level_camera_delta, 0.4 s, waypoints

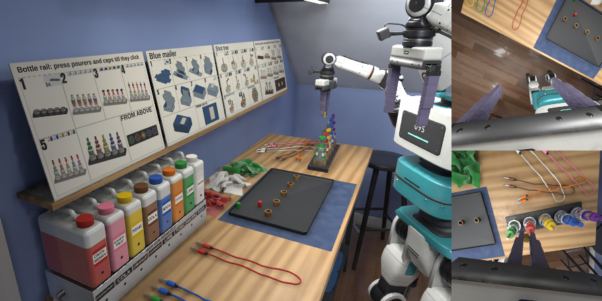R 482 400 1654, 0 100 -1, 71 0 70, 14. L 456 210 855, 0 100 0, -12 0 99, 128. Base. Camera 1548, 0 34 94, 100 0 0

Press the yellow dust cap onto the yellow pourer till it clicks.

R544508568501506500493 L500500501 B500500500
